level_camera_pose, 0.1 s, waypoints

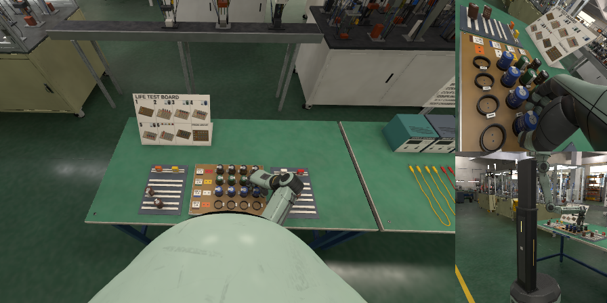R 141 913 407, 0 100 0, -67 0 74, 43, tips 19 25 149, 31 86 150, 8 87 150, -14 49 79. Base. Head 0 55. Camera 978, 0 82 57, 100 0 0
R535728352500600500433500574043t500500500i500500500m500500500r500500500 B500500500 E500500

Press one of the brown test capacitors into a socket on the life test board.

R535721352500600500433500574045t500499500i499502500m500501500r500500501 B500500501 E499500
